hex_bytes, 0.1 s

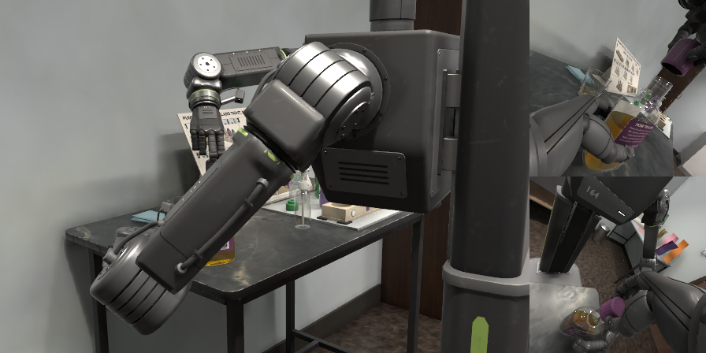R -99 195 1061, 0 100 -2, 19 -2 -98, 27, tips 13 20 104, 20 59 105, 5 61 105, -8 36 47, -18 35 43. L -102 336 1058, 90 22 38, 38 3 -92, 39, tips 12 -12 105, 18 -65 106, 4 -64 106, -11 -63 102, -23 -60 92. Base. Camera 397, 0 20 98, 100 1 0

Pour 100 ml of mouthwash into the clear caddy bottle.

8BF81B7BF800800800D9B800800800800800800800800800800800800800800800800800800800800800B698247417667F18817CC8008417E680081A7F3800800800800800800
